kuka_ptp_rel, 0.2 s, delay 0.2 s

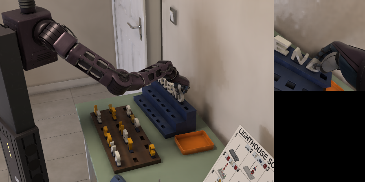R joints 34 42 -32 70 37 -51 35, 594 -346 176, 8 12 -99, 94 -33 3, 9, tips 13 28 105, 21 50 106, 6 50 104, -9 36 47, -18 35 43. Torso joints 807. Base. Camera -541 -1447 1063, 54 69 -48, 77 -64 -4

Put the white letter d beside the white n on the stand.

PTP_REL {A1 -0.03, A2 0.02, A3 0.01, A4 0.07, A5 -0.02, A6 -0.02, A7 0.04}
GRIP(33.2)
SET_thumb({thumb_x -0.9, thumb_y -8.0, thumb_z -0.9})
SET_index({index_x -0.8, index_y 9.6, index_z -0.9})
SET_middle({middle_x -0.6, middle_y 8.5, middle_z 0.0})
SET_ring({ring_x 0.1, ring_y -0.2, ring_z 3.1})
SET_little({little_x -0.4, little_y 0.0, little_z 3.1})
